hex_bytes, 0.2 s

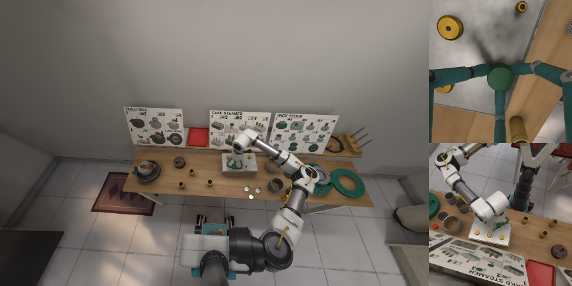R 138 959 413, -2 100 -4, -24 -4 -97, 29, tips 0 -21 198, 17 10 198, -19 10 198. Base. Camera 1078, 0 84 54, 100 0 0

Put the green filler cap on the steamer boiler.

7FF7FC8017F67F090FEB7800800800800800800800800800800800800
